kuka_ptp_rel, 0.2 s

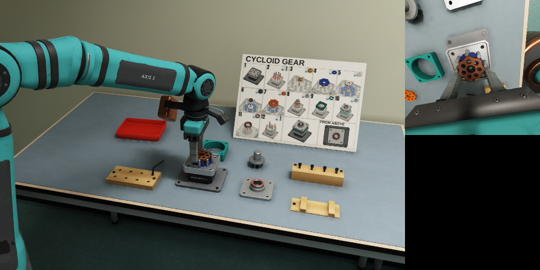R joints 38 4 109 0 67 -122, 543 -377 91, 0 0 -100, -99 11 0, 54. Camera -499 -557 749, 86 14 -49, 15 -99 -1

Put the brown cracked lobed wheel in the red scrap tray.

PTP_REL {A1 0.01, A2 -0.10, A3 -0.29, A4 0.00, A5 0.38, A6 -0.01}
GRIP(44.7)
